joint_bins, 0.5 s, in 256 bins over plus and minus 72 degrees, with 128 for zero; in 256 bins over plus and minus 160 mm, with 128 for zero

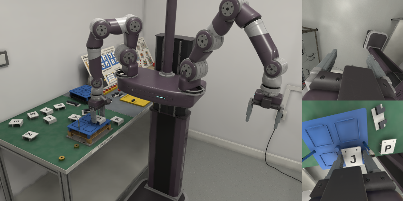R joints 40 -11 94 98 6 -1 44, 184 -294 94, 0 0 -100, -100 0 0, 62. L joints 72 24 -2 117 0 41 -72, 173 529 323, 0 0 -100, 0 -100 0, 94. Torso joints 844. Base. Camera 1167 547 817, -80 -42 -43, -48 88 4

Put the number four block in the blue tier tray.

129 127 110 146 127 128 128 168 128 128 128 128 128 128 128 255 128 128 128 128
